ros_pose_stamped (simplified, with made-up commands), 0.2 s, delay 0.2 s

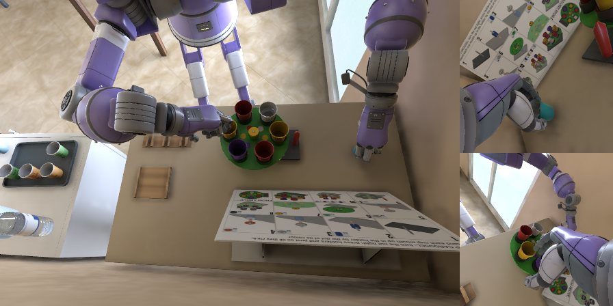R 479 -50 163, 0 0 -100, -17 99 0, 60, tips 15 9 124, 24 84 126, 6 84 125, -10 40 66. L 583 347 57, 13 22 -97, -86 50 0, 38, tips 15 -18 124, 24 -71 125, 7 -72 125, -10 -41 62. Camera 782 16 721, -39 -4 -92, 20 97 -13
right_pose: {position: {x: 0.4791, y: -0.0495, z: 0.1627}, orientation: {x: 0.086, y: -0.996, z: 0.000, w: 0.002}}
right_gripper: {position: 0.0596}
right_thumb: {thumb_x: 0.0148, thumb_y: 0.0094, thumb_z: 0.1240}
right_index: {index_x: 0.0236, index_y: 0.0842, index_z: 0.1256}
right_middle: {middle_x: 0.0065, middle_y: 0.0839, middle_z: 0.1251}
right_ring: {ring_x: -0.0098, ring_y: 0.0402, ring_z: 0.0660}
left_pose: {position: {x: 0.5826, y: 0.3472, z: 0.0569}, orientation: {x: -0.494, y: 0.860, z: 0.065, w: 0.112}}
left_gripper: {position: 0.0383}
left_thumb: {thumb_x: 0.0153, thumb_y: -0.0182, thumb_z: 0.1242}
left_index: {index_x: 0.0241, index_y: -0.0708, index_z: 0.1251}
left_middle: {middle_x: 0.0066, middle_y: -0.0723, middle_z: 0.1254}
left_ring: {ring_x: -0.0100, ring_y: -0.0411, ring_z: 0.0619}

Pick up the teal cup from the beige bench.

right_pose: {position: {x: 0.4791, y: -0.0496, z: 0.1630}, orientation: {x: 0.086, y: -0.996, z: 0.000, w: 0.001}}
right_thumb: {thumb_x: 0.0149, thumb_y: 0.0101, thumb_z: 0.1240}
right_index: {index_x: 0.0236, index_y: 0.0843, index_z: 0.1256}
right_middle: {middle_x: 0.0064, middle_y: 0.0841, middle_z: 0.1251}
right_ring: {ring_x: -0.0098, ring_y: 0.0402, ring_z: 0.0661}
left_pose: {position: {x: 0.5577, y: 0.3107, z: 0.1064}, orientation: {x: -0.433, y: 0.892, z: 0.057, w: 0.117}}
left_gripper: {position: 0.0234}
left_thumb: {thumb_x: 0.0148, thumb_y: -0.0215, thumb_z: 0.1235}
left_index: {index_x: 0.0239, index_y: -0.0696, index_z: 0.1248}
left_middle: {middle_x: 0.0066, middle_y: -0.0705, middle_z: 0.1248}
left_ring: {ring_x: -0.0100, ring_y: -0.0413, ring_z: 0.0617}
